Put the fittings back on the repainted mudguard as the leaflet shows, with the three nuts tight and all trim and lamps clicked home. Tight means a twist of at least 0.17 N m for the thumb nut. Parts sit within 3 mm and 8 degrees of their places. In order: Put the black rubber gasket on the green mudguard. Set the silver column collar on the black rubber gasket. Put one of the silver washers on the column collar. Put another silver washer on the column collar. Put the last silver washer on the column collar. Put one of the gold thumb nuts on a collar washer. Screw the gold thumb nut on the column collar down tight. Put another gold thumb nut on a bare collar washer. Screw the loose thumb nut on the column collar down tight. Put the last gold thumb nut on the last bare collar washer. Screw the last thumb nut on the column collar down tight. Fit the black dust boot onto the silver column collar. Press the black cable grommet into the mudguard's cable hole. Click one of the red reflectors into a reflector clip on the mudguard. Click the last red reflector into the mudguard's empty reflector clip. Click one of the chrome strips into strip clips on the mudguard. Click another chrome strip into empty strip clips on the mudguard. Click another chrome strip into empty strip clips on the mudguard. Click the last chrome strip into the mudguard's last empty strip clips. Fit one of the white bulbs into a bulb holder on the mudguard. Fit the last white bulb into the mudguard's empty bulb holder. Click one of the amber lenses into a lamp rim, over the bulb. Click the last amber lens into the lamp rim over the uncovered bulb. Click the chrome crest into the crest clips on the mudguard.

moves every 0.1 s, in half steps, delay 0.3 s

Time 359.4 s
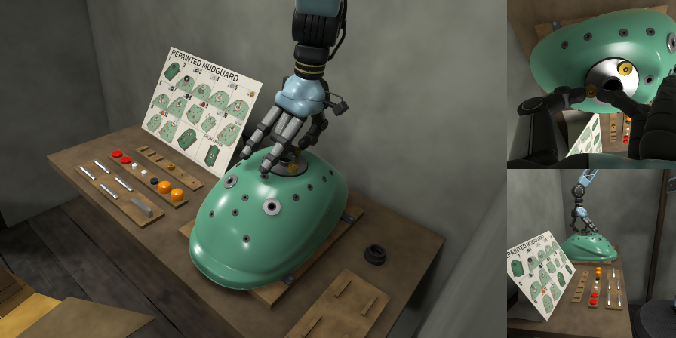C535 R533605420500600500422500438015t500479659i530621660m500518661r470624657e505449350

R498500502500596500500i500500499m500496499r500495504
R498500500500598500500i500501499
R498502500500600500500r500496503
R500502500500602500500t500505498m500496498
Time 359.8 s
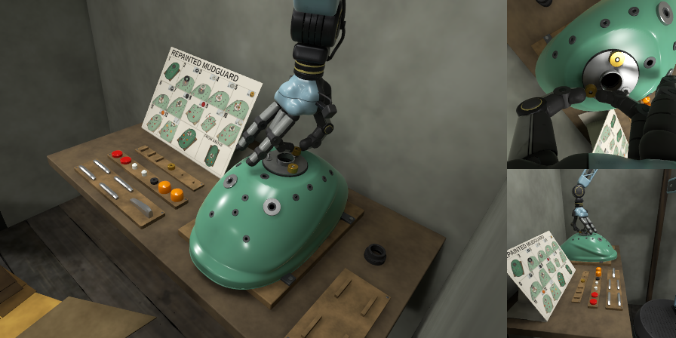C535 R532605421500600500404500472015t500479658i530619662m500517659r470622659e502446354

R500502500500604500500i500503498m500495498r500498502
R500502502500606500500t500505498m500494498r500497502
R500502502498608500500t500506497i500501499m500493497r500496503
R500502502498608500500r500496503
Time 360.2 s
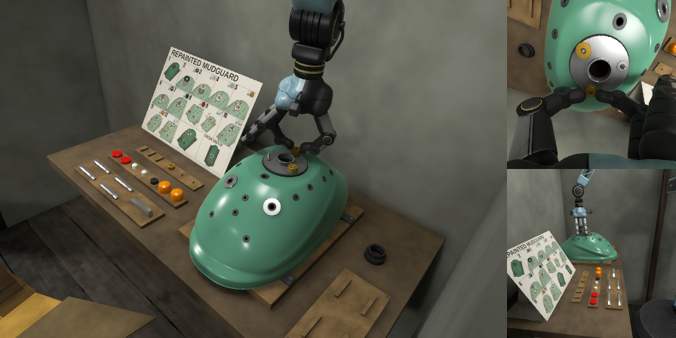C535 R533605421500600500412500547014t500479658i530617664m500516659r470617663e496442364

R500502502500608500500t500507497i500498501m500492496r500497502
R500502502500608500500i500496503m500491496r500496502
R500502500500608500500i500495504r500496502
R500502500500608500500t500508496i500493505m500490495r500496502
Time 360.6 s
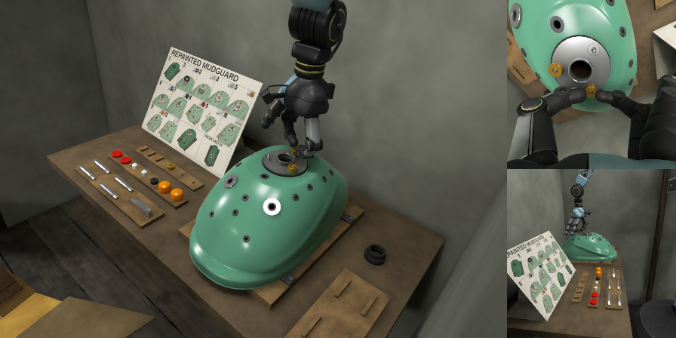C535 R533605421500600500475500597014t500479658i530618663m500516660r470613666e489440374

R500502500500608500500
R500502500500608500500t500509495i500497502m500488494r500496502
R500502500498608498500i500497502r500496503
R500502500498608498500t500510495i500496502m500487493r500496503e457512555
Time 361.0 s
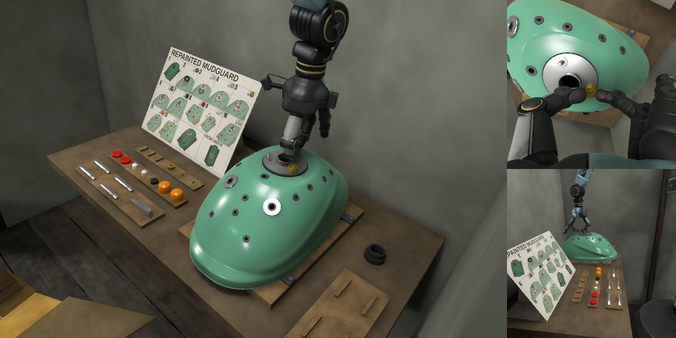C535 R533605421500600500555500584014t500480658i530613667m500516660r470609669e482440382

R500502500500606500500m500486493r500496503
R500502500500604500500t500511494i500496502m500485492r500495502
R502502500500600500500i500494503r500495502
R502502500500598498500i500493504m500484491r500495502
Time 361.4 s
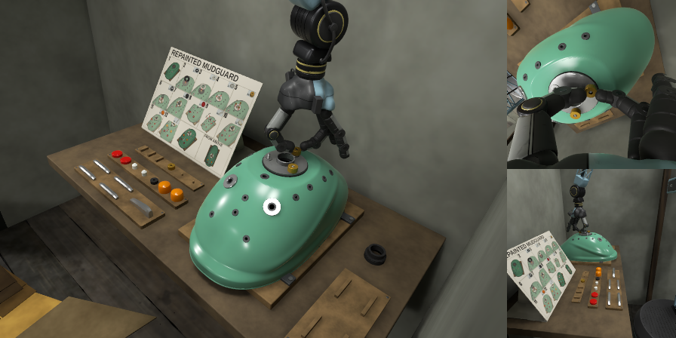C535 R533605420500600500599500516014t500480658i530608670m500516660r470605671e474441392

R500502500498598498500i500493504m500484492r500496502
R500502500498598500500i500494503
R500502500500598500500m500485492r500497502
R500502500500596500500e462526539
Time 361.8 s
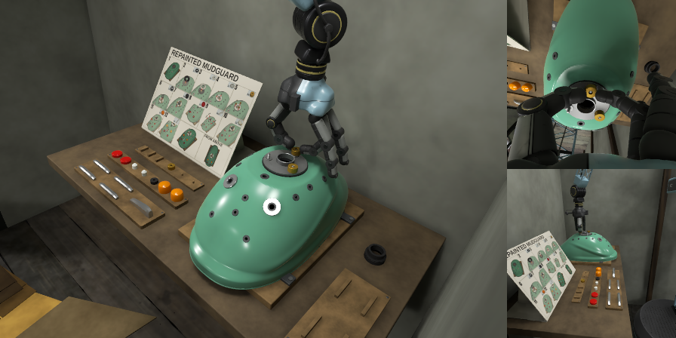C535 R533605420500600500581500441013t500480658i530602673m500516660r470599674e466444400

R500504500500594500500i500498501
R500504500498592500500
R498502500498590500500e461532538
R498502500500590500500m500486493
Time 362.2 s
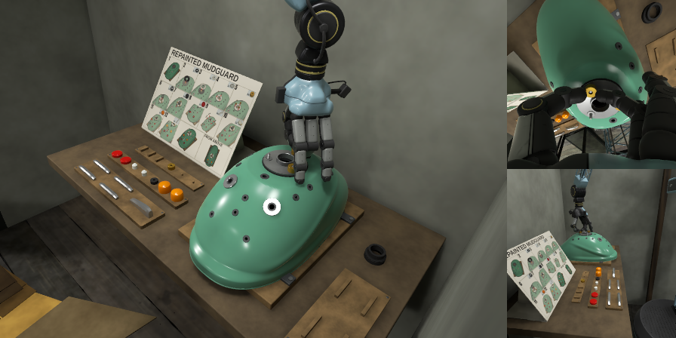C535 R533605420500600501519501402013t500480658i530596676m500516660r470595676e459448409

R498504498500588500500t500510495e451548544
R498504498498580500500e435574558
R498502500498548500500e454554539
R498504500500516500500
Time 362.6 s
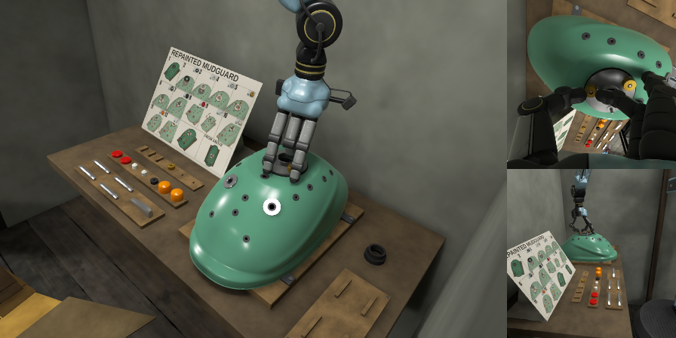C535 R533605420500600501451500413013t500480658i530595677m500517660r470595676e451454416

R500504498
hold
Rt500506496m500490495
R500504498498502500500t500502499m500497499
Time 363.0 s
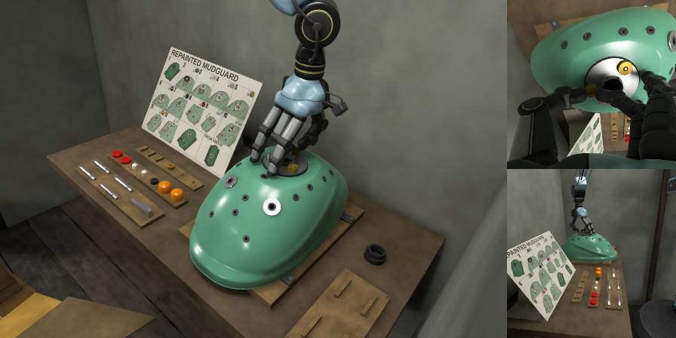C535 R533605420500600501421500438013t500480658i530595677m500516660r470595676e442464423

Rt500499500m500501500
hold
R500504498500488500500t500498500
R500504498500456500500m500502500e540458468
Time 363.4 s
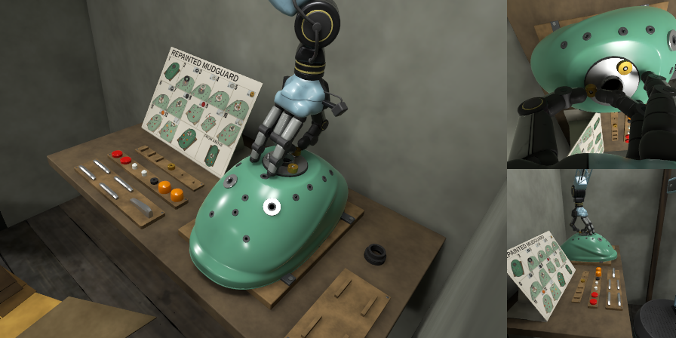C535 R533605420500600500421500439013t500480658i530595677m500516660r470595676e442464424

R500504498500424500500t500497500m500503500e576420436
R502500498500408500500t500497501m500503500e570430437
R502498500500406500500i500505497r500505497
R499498504500408500500t500499500i500512494r500506497
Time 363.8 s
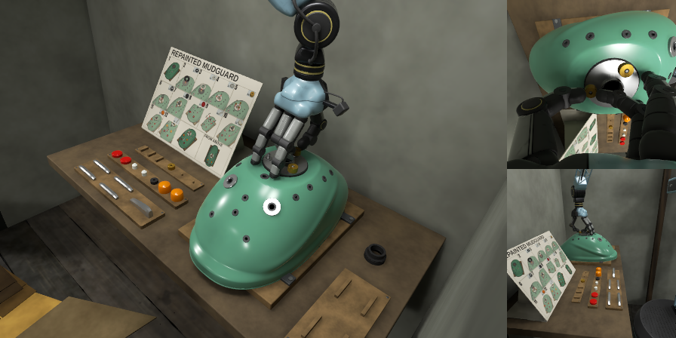C535 R532606420500600500430500429015t500479657i530595677m500517660r470595676e445461421

R500498502500408500500i500513493r500513493
R503498497500408502500t500501500i500517490r500516491
R502498500500406502500i500516489r500516490
R500500502500404500500i500514490r500515489
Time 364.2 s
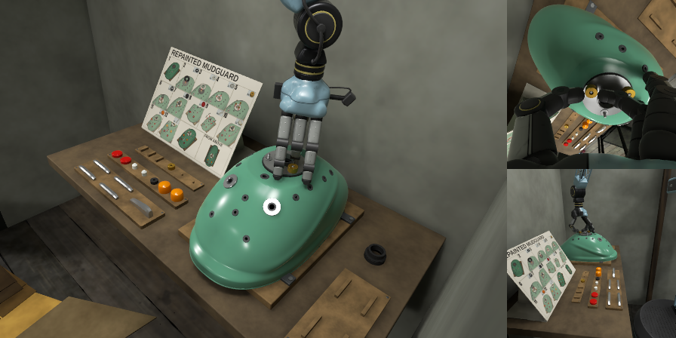C535 R533606421500600500492500400021t500476658i530599674m500520660r470598675e457450411

R500500500502400500500i500509492r500511491
R500498500502398502500i500505495r500508493
R502500500500398502500i500502498
R500500502500400500500i500503497
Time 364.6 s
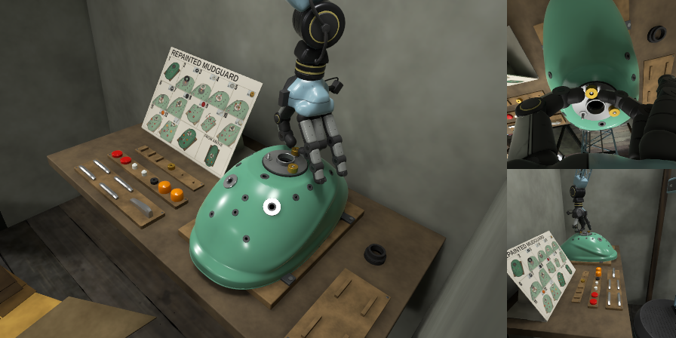C535 R533606421500600499561499421020t500477658i530619662m500520660r470616664e464445403

R500500502500400500500i500503497r500501499
R500500500500398500500i500503497
R500500500500398500500i500503497
R498500500500398502500i500503497
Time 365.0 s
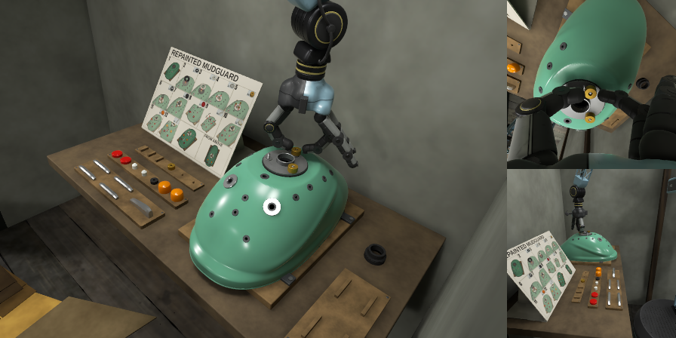C535 R533606421500600500599500487020t500477658i530620661m500520660r470624657e472442394

R498500498500400502500t500501500i500503497
R500500498500400500500
R498498500500398500500
R498498500500398500500
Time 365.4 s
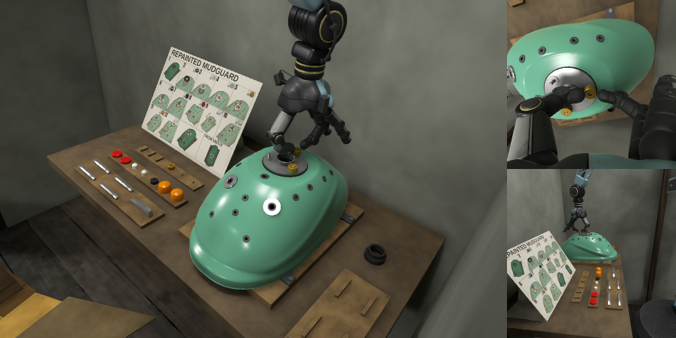C535 R533606421500600500579500561020t500477658i530617663m500520660r470624657e480440386

R500500500500400500500
R500502500500400502500i500506495
R498500500500398502500
R500500500500398500500
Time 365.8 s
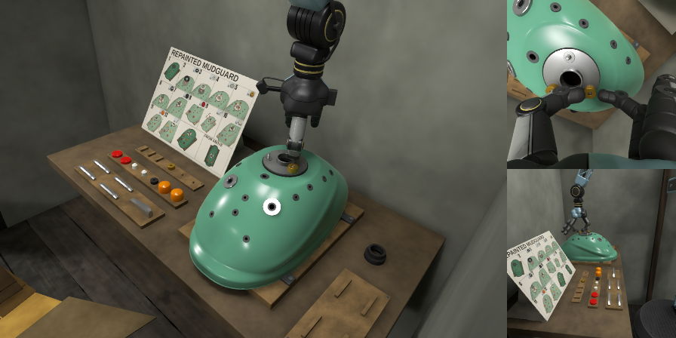C535 R533605421501600500512500599019t500478658i530616665m500520660r470624657e486440377

R498502500500398500500i500505496
R498502500500398502500i500505496
R500500498500400502500i500505496
R500500498502400500500i500504496
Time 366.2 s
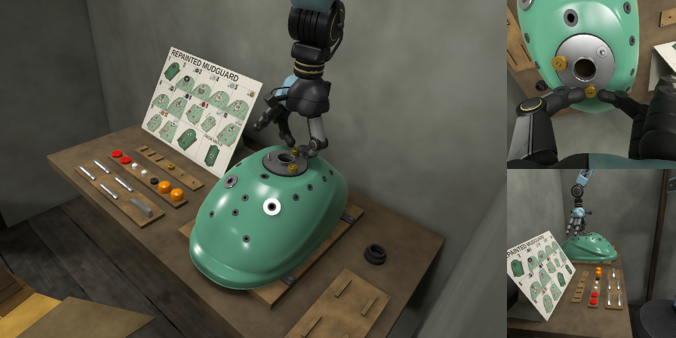C535 R533605421500600500438500579019t500478658i530618663m500520660r470624657e493441367

R498502500502402500500
R500500498500404500500
R500500498500406500500
R500500498500412500500m500499500
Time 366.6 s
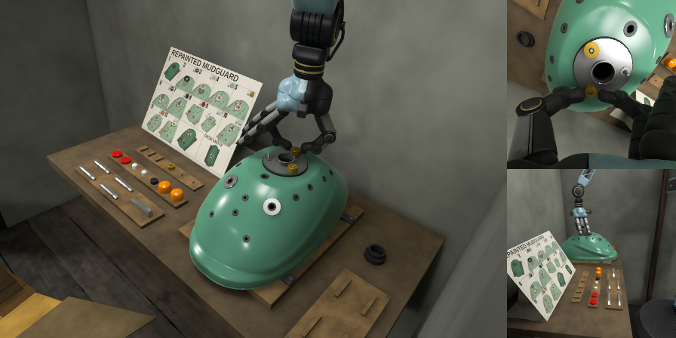C535 R532605421500600500401500512019t500478658i530623659m500520660r470624657e500445357

R500500498500446500500m500495500
hold
R498502502500504500500m500495500
R500502502500514500500t500502499m500499499r500500501
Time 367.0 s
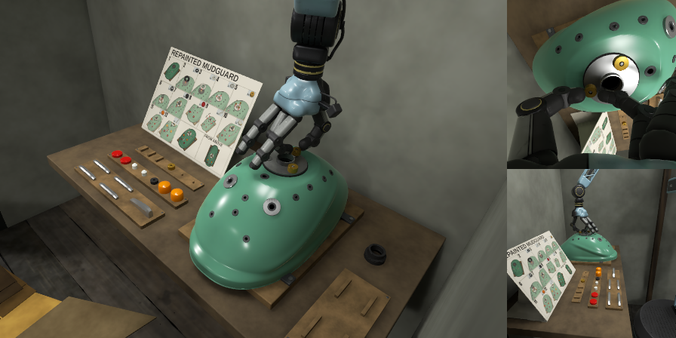C535 R532605420500600500417500444019t500478658i530624657m500520660r470624657e505449349

R500500502500542500500t500503498i500497503m500497498r500498502
R500500502500576500500t500504499i500495505m500496498r500496504
R498500502500594500500i500494505r500494505
R500500500500598500500i500496503r500494505
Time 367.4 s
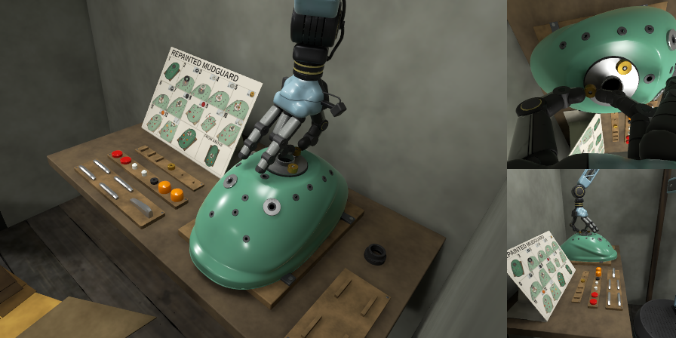C535 R532605420500600500419500441015t500478658i530624657m500516660r470625657e506450349

R500500500500598500500i500499501
R500500500500600500500i500498501
R500502500500602500500
R500502500500602500500t500503498i500499501r500499501
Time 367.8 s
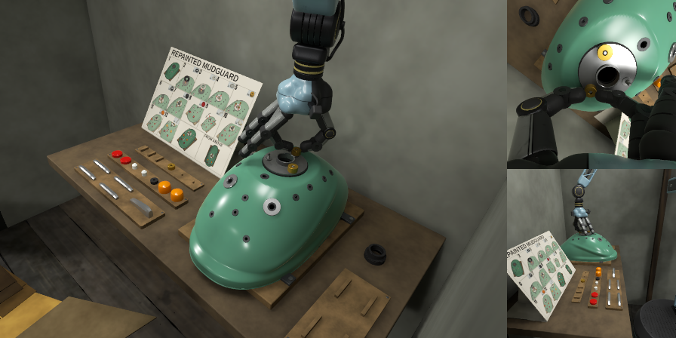C535 R532605421500600500400500502014t500479658i530618662m500516659r470619661e501445356

R500502500500604500500i500499501
R500502500500606500500r500499501
R500502500498606500500i500499500
R500502500498608500500i500499500
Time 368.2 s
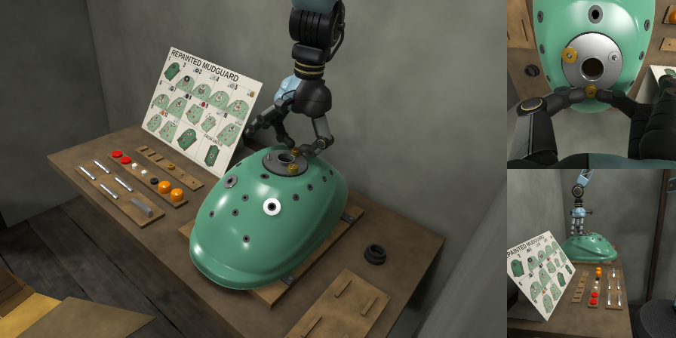C535 R533605421500600500431500572014t500479658i530617663m500516660r470617663e495442365

R500502500500608500500r500501499
R500502500500608500500
R500502500500608500500
R500502500500606500500r500499501
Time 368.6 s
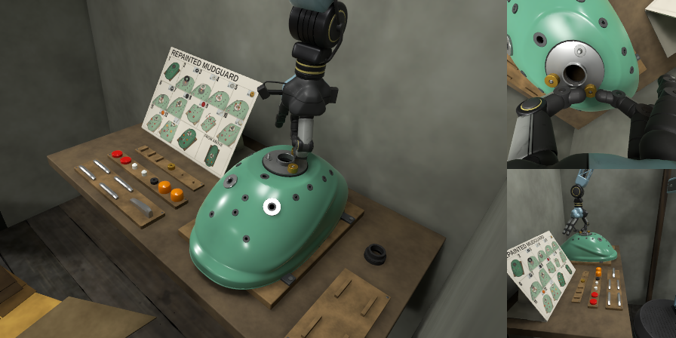C535 R533605421500600500506500600014t500479658i530616664m500516659r470616664e488440375

R500502500500606500500
R500502500498608500500
R500502500498608500500r500501499
R500502500500608498500e456512551
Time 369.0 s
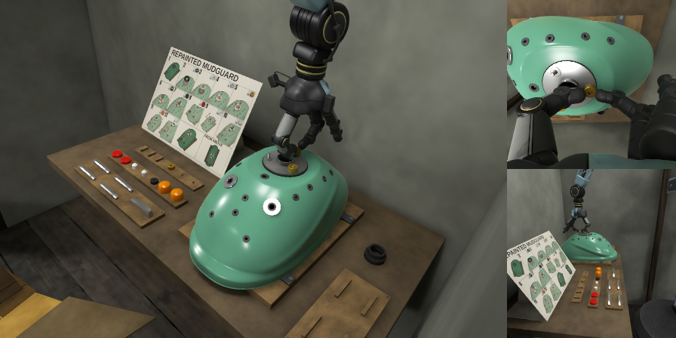C535 R533606421500600501578500563014t500479658i530615664m500516659r470617663e481440384

R500502500500606498500
R498502500498604500500r500499500
R498502500498602500500
R498502500500600500500
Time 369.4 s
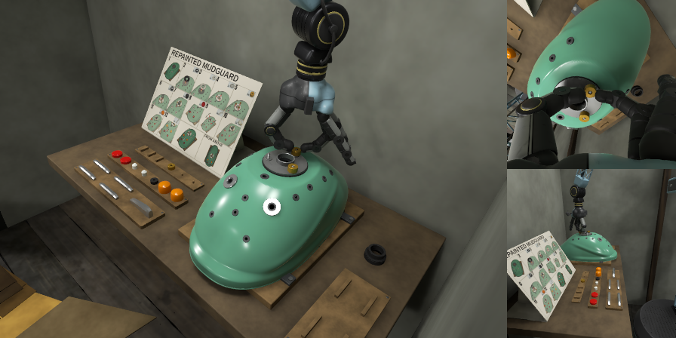C535 R533606420500600501599500484014t500478658i530615664m500516659r470617664e473442394

R498502500500598500500t500505498i500499501m500495498r500498501
R498502500498596500500i500498502m500494498r500498502
R498502500498594500500t500506498i500497502m500493497r500497503
R498504500500592498500i500496503m500492496r500497503
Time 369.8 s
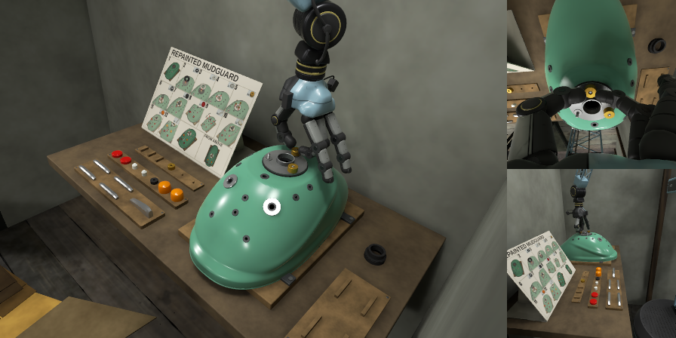C535 R533605420500600500558501419014t500479658i530615664m500516659r470616664e465445403

R498504500500590500500t500506497m500491496r500496503
R498504500500590500500i500497502m500490496e463534537
R498504500498588500500t500507497i500496502m500489495
R498504500498586500500t500507496i500496503r500498501e453550546
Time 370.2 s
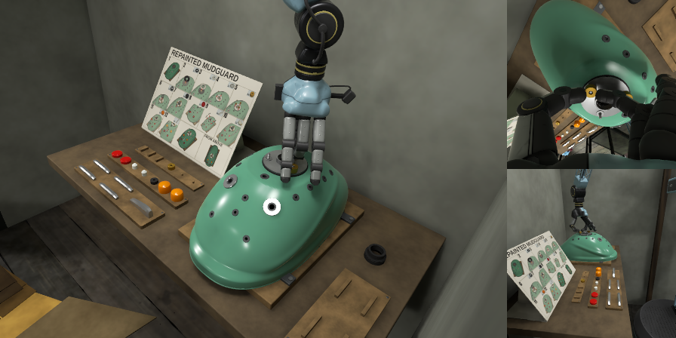C535 R533605420500600500489500401014t500480658i530613666m500517660r470613666e457449410

R498504500500560500500t500508496i500496502m500488494r500497502e459544538
Rt500509495i500496502m500486493r500496502
Ri500496502r500495503
Rt500510495i500496502m500485492r500495503
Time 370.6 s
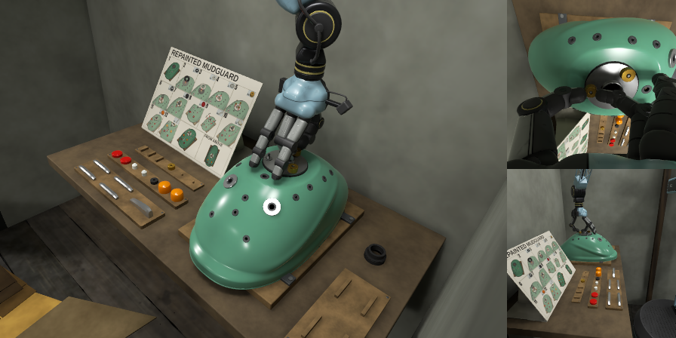C535 R533605420500600500428500430014t500480658i530608669m500517660r470610668e449457418

Rt500509495i500496502m500486493r500495503
R500502500498502500500t500504498i500499501m500493497r500499500
R500504500498504500500t500499500i500502499m500499500r500503498
R498504500500500500500m500501500
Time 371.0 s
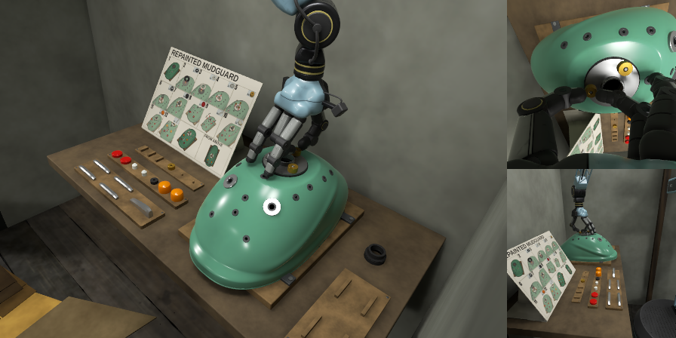C535 R533605420500600500421501438014t500480658i530604671m500517660r470605671e446459420

R498502500500494502500
R500502498500468502500t500498500m500502500e530474477
R502502498500434500500t500498500m500502500e556446450
R502500498500414500500t500498500m500502500
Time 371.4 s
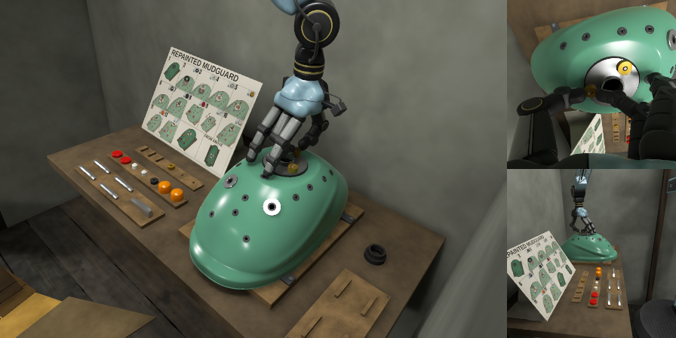C535 R533605420501600500420500440014t500479658i530604672m500517660r470605671e446460421

R504498499500408500500t500499500i500503498r500502499
R500500502500406500500i500510494r500509494
R500500500500408500500i500512492r500512492
R502500498500408502500i500511493r500511492
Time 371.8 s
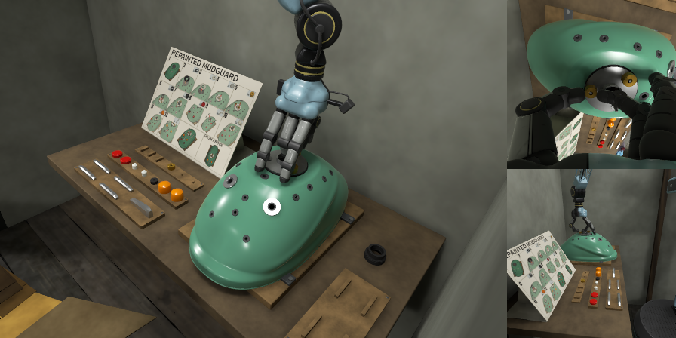C535 R533606420500600500453500412018t500477658i530604671m500519660r470606670e454452413

R502498500500406502500t500501500i500508494r500507495
R500500502500404500500i500507495r500505496
R500498502500402500500i500505496r500504496
R500500500500400500500i500504497r500503497
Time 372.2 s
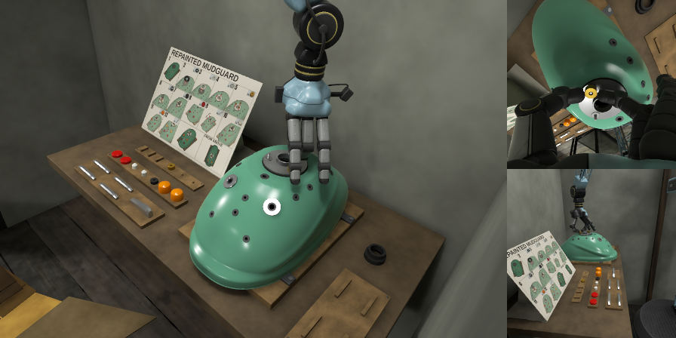C535 R533606420500600500522500403019t500477658i530616664m500520660r470617663e461447406

R500500500500398502500i500502498r500503497
R500498500500398502500
R500498500502398500500i500501499
R500500500500398500500
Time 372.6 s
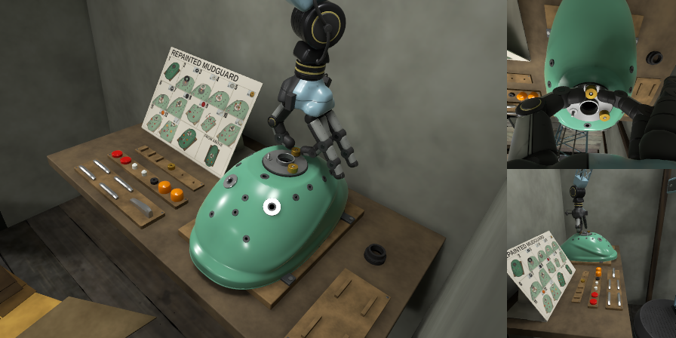C535 R533606421501600499583499445018t500478658i530623659m500520660r470622659e469443398

R500500500500400502500
R500500502500400502500
R500500500500398500500
R500500500500398500500
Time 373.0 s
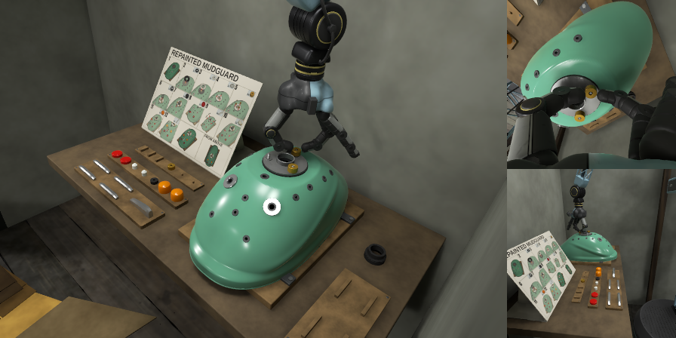C535 R533606421501600500598499521018t500478658i530625657m500520660r470624657e476441390

R498500498500400500500
R498500498500400502500
R498500500500398502500
R500500500500398500500
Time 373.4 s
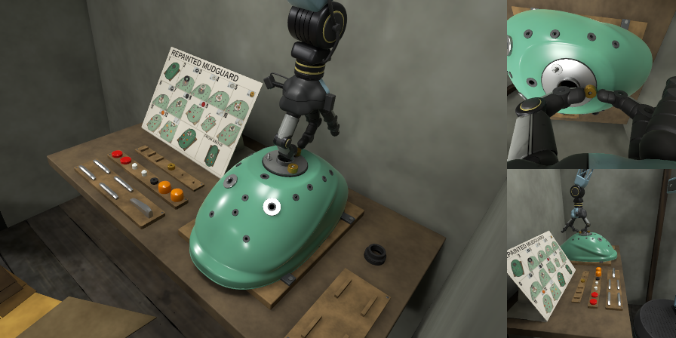C535 R533606421500600500554500584019t500478658i530625657m500520660r470624657e483440381

R498500498500400500500
R498500498500400500500
R500500500500398500500
R500502500500398502500
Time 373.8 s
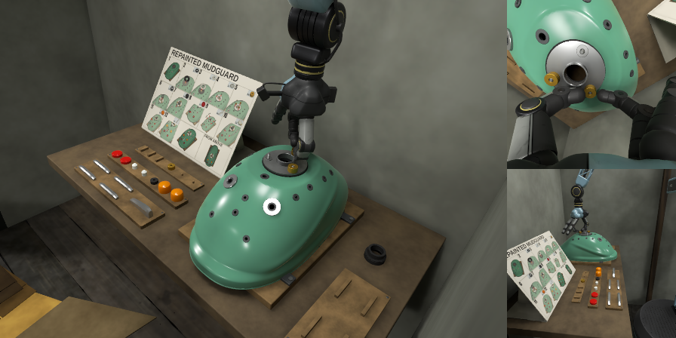C535 R533606421500600500479500598018t500478658i530625657m500520660r470624657e490441371

R500500500500400502500
R500500498500402500500
R500502498502404500500
R500502498500404502500
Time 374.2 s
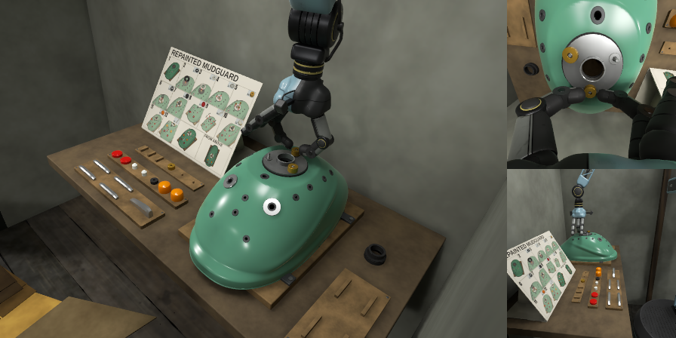C535 R532606421500600500416500554018t500478658i530625657m500520660r470624657e497443362

R500500498500406500500
R500500498500408500500
R500500500500430500500m500497500
R500500500m500496500
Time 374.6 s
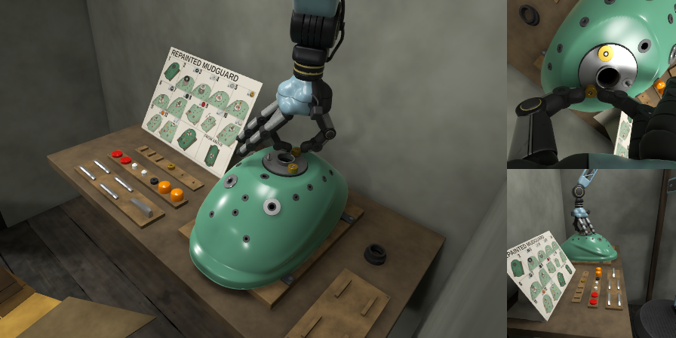C535 R532606420500600500402500482018t500478658i530625657m500520660r470624657e503448352

R500500500500500500500m500495500
R498500500500508500500t500502499m500498499
R498500502500528500500t500504499i500497503m500497498r500497503
R500502502500560500500i500495504m500496498r500496504
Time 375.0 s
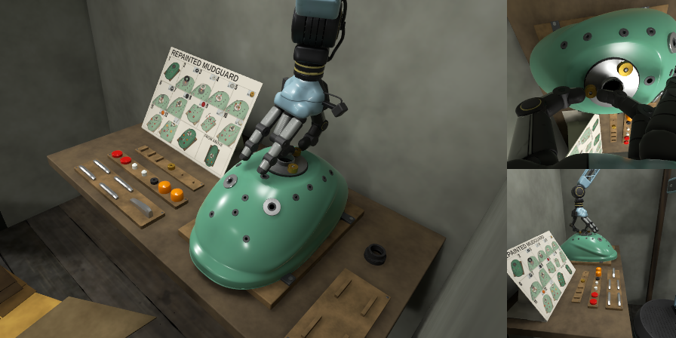C535 R533606420500600500422500437017t500478658i530625657m500518660r470624657e507451347

R498502502500584500500r500495505
R498500502500592500500r500495504
R498502502500594500500i500497502r500498501
R498502500500596500500i500497502
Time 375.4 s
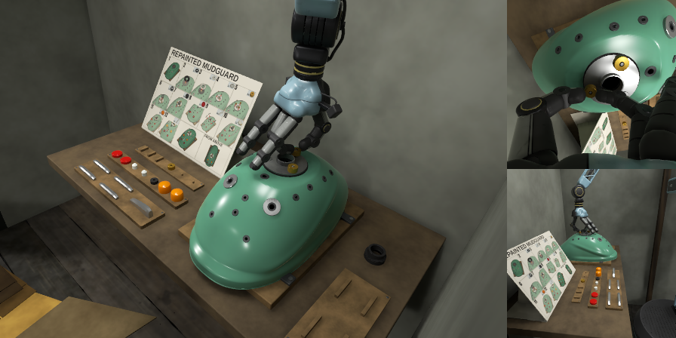C535 R533606420500600500409500458015t500479658i530623659m500517659r470622659e505449350

R498502502500598500500
R498502502500600500500
R500502500500602500500
R500502500500604500500
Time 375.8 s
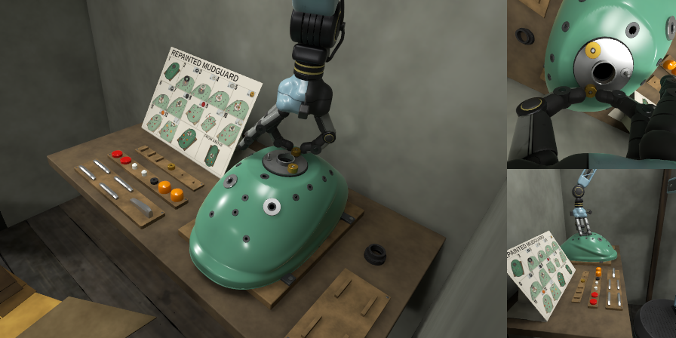C535 R532606421500600500404500528015t500479658i530618662m500517659r470614666e500445358

R500500500500606500500
R500502500500608500500
R500502500498608500500
R500502500498608500500
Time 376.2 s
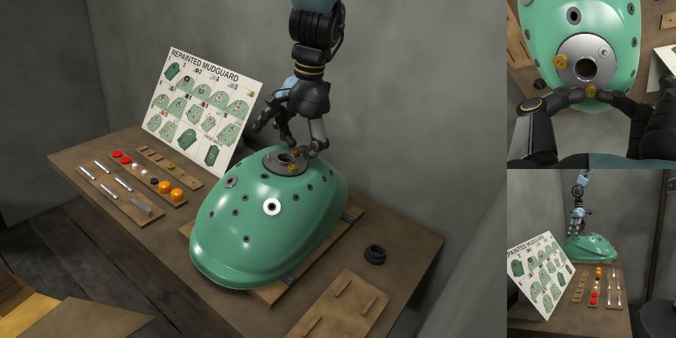C535 R533606421500600500452500588015t500478658i530617663m500516659r470614666e493441368

R500502500500608500500t500504498i500499501m500497499
R500502500500608500500
R500502500500608500500
R500502500500606500500
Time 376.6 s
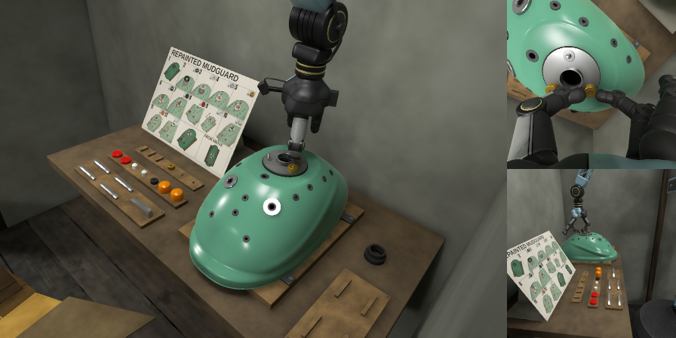C535 R533606421500600500532500595014t500479658i530617663m500516659r470614666e486440377

R498502500498606500500
R498502500498608500500
R500502500500608498500
R500502500500606498500
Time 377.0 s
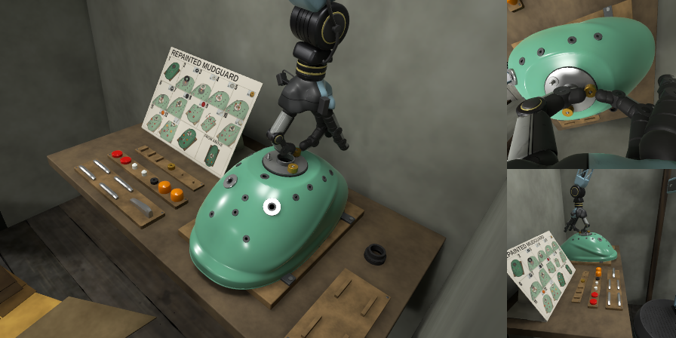C535 R533606421500600501592500540014t500479658i530616664m500516659r470614666e479440386

R500502500498604500500t500505498i500498501m500495498r500505496
R500502500498602500500
R500502500500600498500t500506497i500497502m500493497r500504497
R500502500500598498500i500497502m500492497r500503498
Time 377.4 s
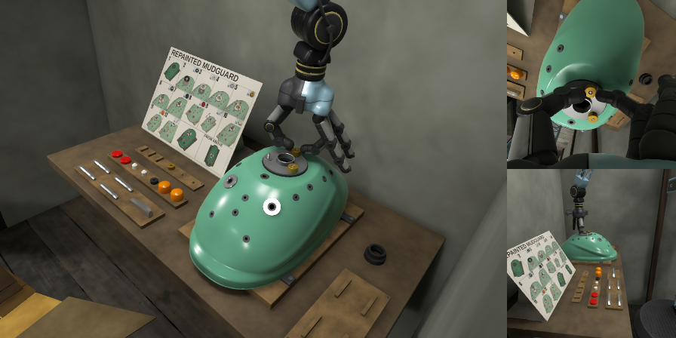C535 R533606420500600500591500459014t500479658i530616664m500517660r470614666e471442395

R500502500500596500500
R498502500500594500500t500507496i500497503m500490496r500499500
R498502500498594500500t500508496i500496503
R498502500498594500500i500496503m500489495r500497502
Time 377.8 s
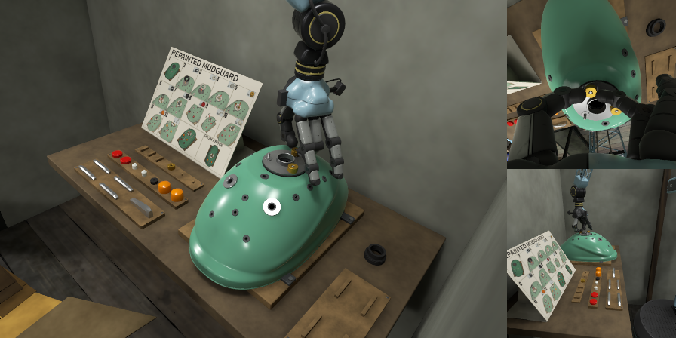C535 R533606420500600500537500407014t500479658i530613666m500517660r470616664e463445404

R498502500500592500500t500509495i500496502m500488494r500493505
R498504500500590500500i500496502m500487494r500492505e461536538
R498504500500578500500t500509495i500495503m500486493e446554551
R498504500500544500500t500510495i500495503r500495503
